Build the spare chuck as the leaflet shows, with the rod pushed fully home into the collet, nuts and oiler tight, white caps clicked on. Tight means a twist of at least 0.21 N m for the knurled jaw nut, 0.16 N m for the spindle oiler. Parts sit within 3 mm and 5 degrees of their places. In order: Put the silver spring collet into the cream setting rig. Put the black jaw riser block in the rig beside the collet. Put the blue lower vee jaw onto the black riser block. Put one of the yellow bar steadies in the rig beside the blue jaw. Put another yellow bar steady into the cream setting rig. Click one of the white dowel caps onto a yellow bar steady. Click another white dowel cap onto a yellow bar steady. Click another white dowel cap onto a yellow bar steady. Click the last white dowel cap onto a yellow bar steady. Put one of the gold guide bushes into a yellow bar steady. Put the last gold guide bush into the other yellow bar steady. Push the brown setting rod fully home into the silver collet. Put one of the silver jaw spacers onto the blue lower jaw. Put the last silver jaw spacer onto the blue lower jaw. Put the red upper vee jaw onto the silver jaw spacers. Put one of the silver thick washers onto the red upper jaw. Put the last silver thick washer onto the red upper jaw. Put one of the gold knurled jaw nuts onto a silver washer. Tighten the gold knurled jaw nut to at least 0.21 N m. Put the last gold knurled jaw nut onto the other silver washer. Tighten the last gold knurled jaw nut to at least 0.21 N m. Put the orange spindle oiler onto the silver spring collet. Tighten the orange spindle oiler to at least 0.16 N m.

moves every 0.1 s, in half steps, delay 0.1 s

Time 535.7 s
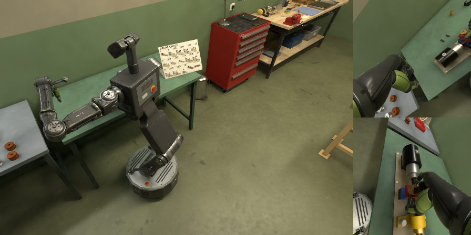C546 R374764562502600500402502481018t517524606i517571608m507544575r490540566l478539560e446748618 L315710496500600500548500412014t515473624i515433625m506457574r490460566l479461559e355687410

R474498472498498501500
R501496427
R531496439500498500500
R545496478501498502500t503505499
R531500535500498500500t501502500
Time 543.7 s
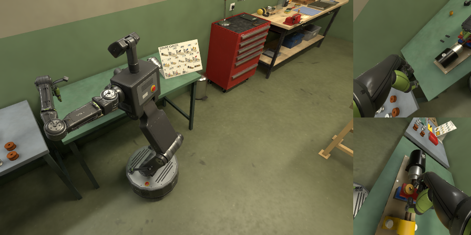C546 R372765560502600500412501452017t517524607i517570608m507544575r490540566l478539560e442742622 L316710496500600500548500412014t515473624i515433625m506457574r490460566l479461559e355687410

R529498443500498500500t499499500
R543498460t503502499
R536498497501498502500
R508498540
R476498561500496500500
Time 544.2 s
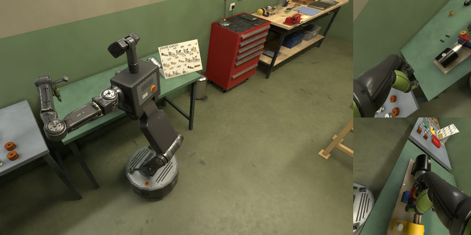C546 R378764556501600500413501450018t517524606i517570608m507544575r490540566l478539560e444743622 L316710496500600500548500412014t515473624i515433625m506457574r490460566l479461559e356687409

R461500540
R468502501
R499500459500498500500
R530496442500496500500
R545496459
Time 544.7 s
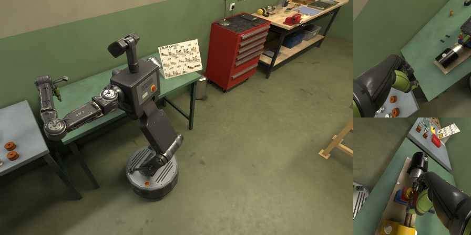C546 R375765554502600499415501447019t516523607i517570608m507544575r490540566l478539560e441743620 L316710497500600500548500412014t515473624i515433625m506457574r490460566l479461559e355687410

R537496496t504503499
R506498541500498500500t501501500
R473500560500496500500
R460500538
R468500501500498500500
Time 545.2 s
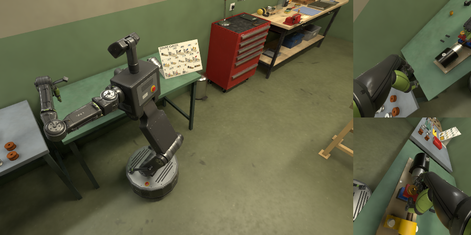C546 R372765561502600500416502446017t517524606i517570608m507544575r490540566l478539560e444741624 L315710496500600500548500412014t515473624i515433625m506457574r490460566l479461559e355687410

R500498458
R532498441501498502500
R548496459t503501500
R539496495498498501500t505502499
R503498540500498500500
